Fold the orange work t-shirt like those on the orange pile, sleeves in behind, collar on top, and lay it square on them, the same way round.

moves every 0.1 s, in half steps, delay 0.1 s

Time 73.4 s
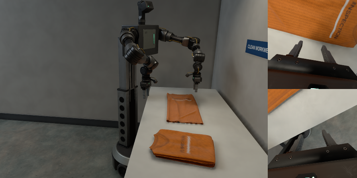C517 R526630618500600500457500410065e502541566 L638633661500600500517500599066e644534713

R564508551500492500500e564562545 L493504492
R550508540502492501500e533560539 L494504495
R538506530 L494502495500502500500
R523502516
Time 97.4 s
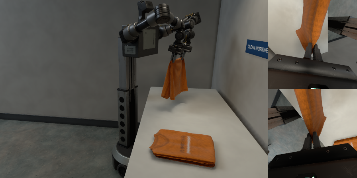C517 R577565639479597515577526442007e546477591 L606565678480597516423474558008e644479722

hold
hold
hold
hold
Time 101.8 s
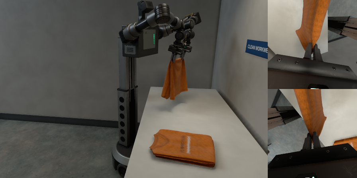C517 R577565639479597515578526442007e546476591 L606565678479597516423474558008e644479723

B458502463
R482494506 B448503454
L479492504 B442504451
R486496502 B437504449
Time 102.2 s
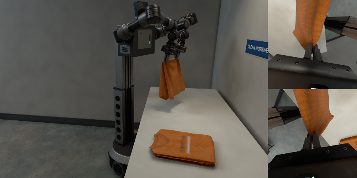C517 R561566645479596517574527438007e525476599 L592566682480596517426474563008e631479724

B438504453
B443504458
B451504463
B461503472
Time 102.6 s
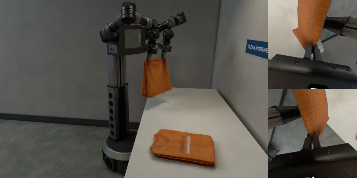C517 R527565656483597519565526428007e489477614 L563565689483597519435475572008e610479724

R505500497 L505502497 B473503482
B487502493
R507502495 B497502497
B502502492
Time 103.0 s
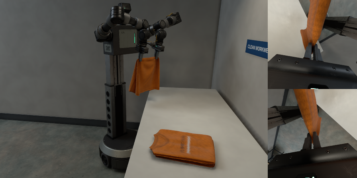C517 R513565663484597520560525424007e472476623 L551565693485597520440475576008e601479725

B504502480
B506502469
L490496500500500500500 B507502458
B508502449
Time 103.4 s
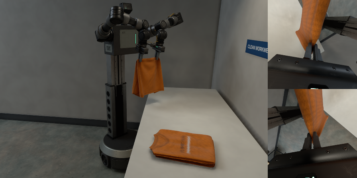C517 R512565659484597521556526422007e467477622 L552566687485597521444474579008e600479718

B509502441
R500500497 B511502435
L504502498 B512502429
B513501421
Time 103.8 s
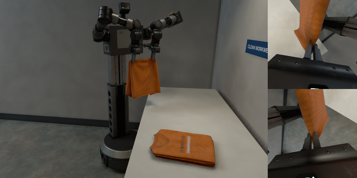C517 R497565651488597523543526414007e448477622 L540565673489597523457474586008e595479695

B514501416
B515501413
L494498501 B515501410
B514501408
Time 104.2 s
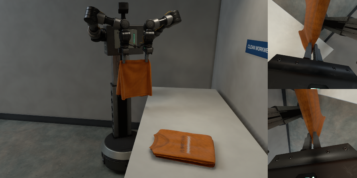C517 R477565643493597525523526406007e422477625 L524565654494597525477474594008e581479664

B514501409
R499498504 L500498503 B515501411
B515501416
B514501420
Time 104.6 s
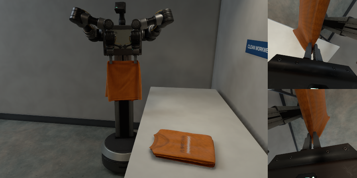C517 R452565640500597526500526403007e395477636 L501565640500597526500474597008e559479636

B513501425
B511501433
R503498502 B510501440
B509501450
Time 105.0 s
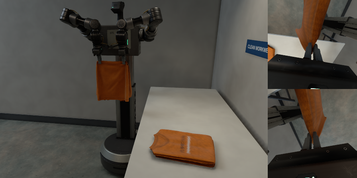C517 R431565642505597526480526406007e375477651 L479565632505597525520474594008e535479616

B508502460
L504500501 B506502470
R504500498 B504502479
L504500501
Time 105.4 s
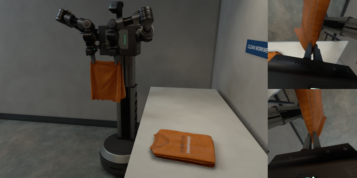C517 R420565646508597525469526409007e365477660 L466565630508597524531474591008e520479607

B503502498
B507502502
B513502500
B519502497
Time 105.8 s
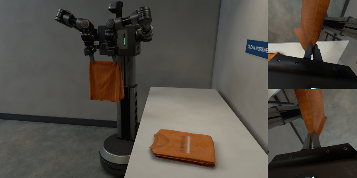C517 R419565645508597524468526409007e364477660 L465565629509597524532474591008e518479605

B525501493
B531501490
B536501489
R498500499 B540500489
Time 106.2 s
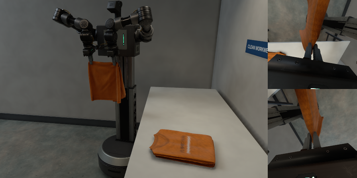C517 R417565632508597525469526408007e360477644 L463565617508597524531474592008e516479592

B546500487
B550499489
B554499490
B557499491
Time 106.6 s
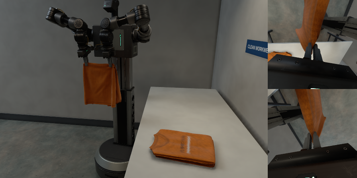C517 R410565614508597524469526409007e353477625 L456565598508597524531474591008e508479572

B562498492
B564498493
B565498495
B569498497
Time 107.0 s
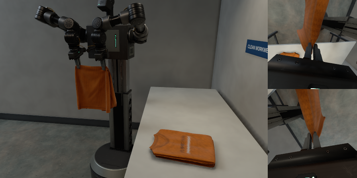C517 R402565592508597525468526409007e346477607 L448565576509597524532474591008e501479553

B570498498
B571498500
L500500497 B570498501
B571499502
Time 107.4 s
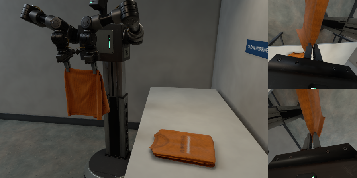C517 R391565564508597525467526409007e336477580 L437565548509597524533474591008e490479524

B571499503
B570499503
B568499502
B566499503
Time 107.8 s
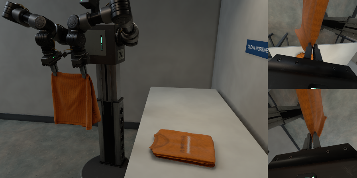C517 R381565536508597525467526409007e326477551 L427565520509597524533474591008e480479496

B564499503
B561499503
B557499503
B552499502
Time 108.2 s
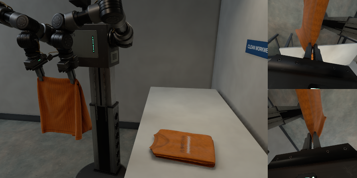C517 R372565509508597525467526409007e317477525 L418565493509597524533474591008e471479470

B549499502
B545500503
B540500503
B535500502
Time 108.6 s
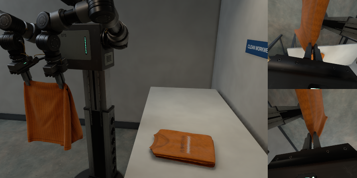C517 R365565489508597525468526409007e310477505 L411565473509597524533474591008e464479450

B529500501
B524500502
B518500501
B513500501
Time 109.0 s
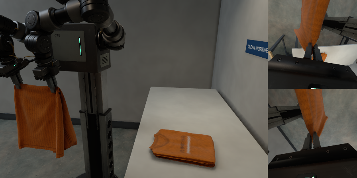C517 R361565476508597525468526409007e306477492 L407565460509597525532474591008e460479438

B507500500
B502500501
B500500504
B501500510
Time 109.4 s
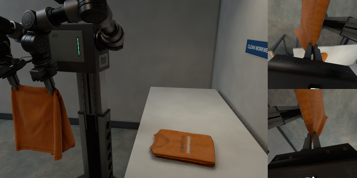C517 R360565473508597525468526409007e305477488 L406565457508597525532474591008e460479434

B502500518
B502500526
R504500495 B503500532
L504500498 B504500539
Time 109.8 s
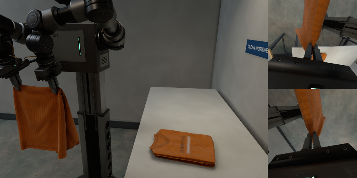C517 R364565470507597525473526407007e308477482 L411565457507597525527474593008e466479436

B504500546
B504500551
R502498501500498500500 L503498502 B505500557
B505500561
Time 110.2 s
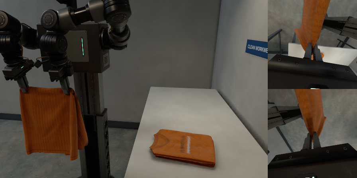C517 R376565462504597526485526405007e319477467 L424565455504597526515474595008e481479442

R501500498 B505500566
B506500570
B507500575
B507500578
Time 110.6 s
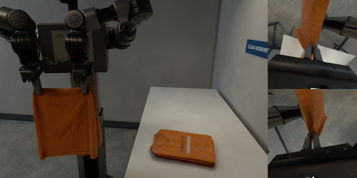C517 R395565454498597526505526404007e338477448 L444565457499597526496474597008e502479455

B507500581
B508500584
L500500503500498500500 B508500586
B507500586
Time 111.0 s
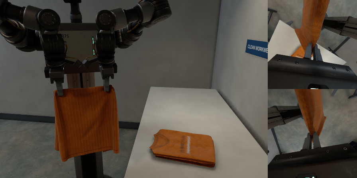C517 R420565450492597525527526407007e366477430 L467565463493597525474474593008e524479476

B507500588
R500498503 L500498503 B508500588
B508500588
B508500586
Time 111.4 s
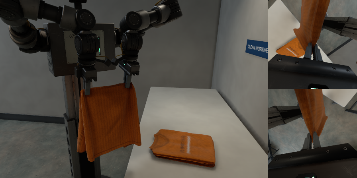C517 R447565451486597522550526417007e400477419 L489565477487597522450474583008e541479503

B508500585
B508500582
B507500581
B507500578
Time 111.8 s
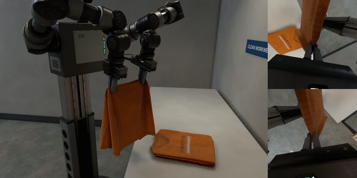C517 R473565460481597518569526432007e435477417 L507565494481597518432474568008e551479532

B507500574
B506500570
B506500566
B506500560
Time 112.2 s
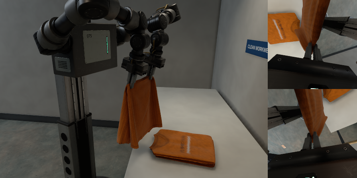C517 R493565472478597514582526449007e465477422 L518565513478597514418474552008e553479560

B505500555
B504500549
R496500499 L498498499 B504500542
B504500535
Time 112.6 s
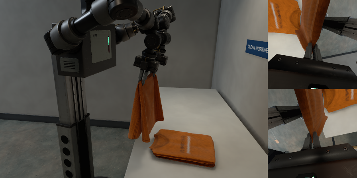C517 R505565484476597510589526463007e486477430 L524565529476597510411474537008e551479581

B503500529
L498500496 B502500523
Le497492498 B502500516
R498498499 L498500499500502500500 B501500509
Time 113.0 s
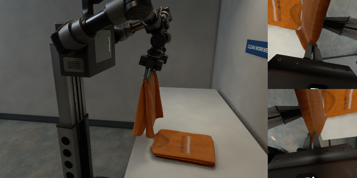C517 R511565491475597507592526471007e498477436 L526565538475597508408474529008e548479592

L498498499
hold
hold
R498500499
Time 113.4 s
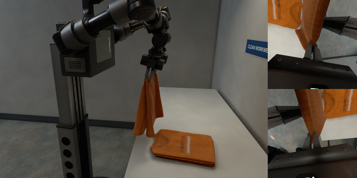C517 R512565493475597507593526473007e500477437 L526565539475597507408474528008e547478593

hold
hold
hold
hold
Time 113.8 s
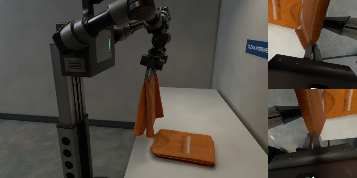C517 R512565492475597507593526473007e499477437 L526565539475597507408474529008e547478593

hold
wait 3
R500506500e500506500 L500506500e500506500
R500520500e500520500 L500520500e500520500
R500538500e500538500 L500538500e500538500
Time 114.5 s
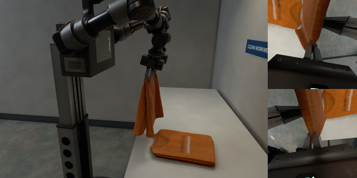C517 R512566492475597507593526473007e499477437 L526566539475597507408474529008e547478593

R500552500e500550500 L500550500e500550500
R500556500e503554500 L500556500e501554498
R500550500e503550500 L500552500e501550498
R500538500e498542499 L499540502e499542502
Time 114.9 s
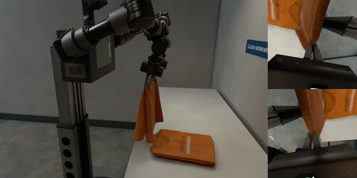C517 R512575492475597507593526473007e500486437 L526575539475597507408474529008e547487593

R499522502e496526499 L497522500e498526503
hold
hold
R498500499
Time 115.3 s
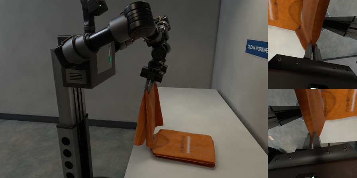C517 R512580493475597507593526473007e499492437 L526580539475597507408474529008e547493593

hold
hold
hold
hold
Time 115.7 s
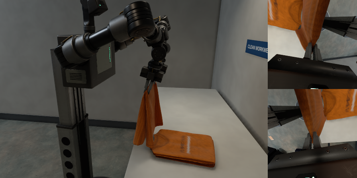C517 R512580492475597507593526473007e499492437 L526580539475597507408474529008e547493593

hold
L500498500
hold
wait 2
R500500500 L500502500
